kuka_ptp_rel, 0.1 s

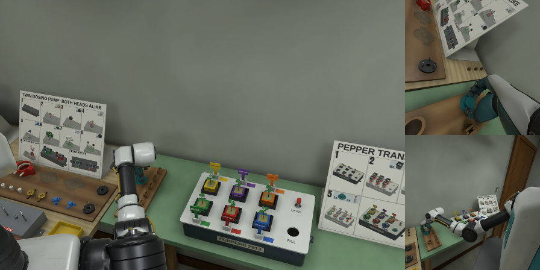R joints 40 -8 61 2 -64 -14, 650 -126 46, 1 0 -100, 96 29 1, 21, tips 15 27 125, 24 63 126, 7 64 126, -10 40 66, -22 39 59. Torso joints 424. Base. Camera -327 -278 997, 78 -8 -63, -14 -99 -6

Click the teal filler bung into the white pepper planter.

GRIP(6.3)
SET_thumb({thumb_x 0.5, thumb_y 0.0, thumb_z -1.0})
SET_middle({middle_x -0.4, middle_y -0.5, middle_z -0.9})
